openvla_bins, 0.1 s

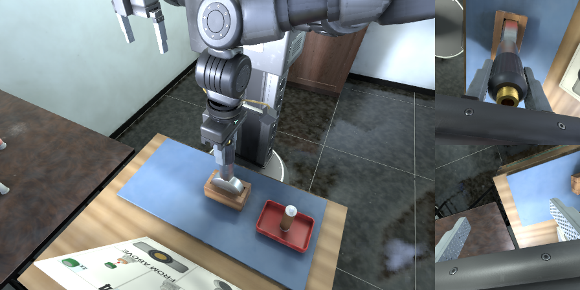R -183 -263 605, 4 67 75, 83 39 -40, 110. L 20 17 551, 4 67 74, -51 65 -56, 39. Camera 623, -4 -67 -74

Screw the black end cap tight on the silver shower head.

128 128 128 128 128 128 255 128 128 128 130 154 157 69
